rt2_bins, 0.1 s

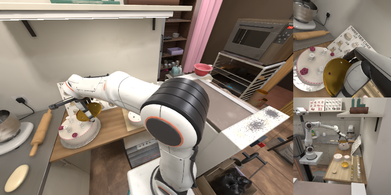R 549 342 1103, 0 -1 -100, 93 36 -1, 136, tips 21 -23 170, 30 151 176, 6 151 177, -18 147 173, -40 142 148. Base. Camera 20 128 1599, 70 -26 -66, -35 -94 0

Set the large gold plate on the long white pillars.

0 130 145 127 128 128 128 0 128 128 128 128 128 128 128 128 128 128 128 128 128 128 128 128 128 128
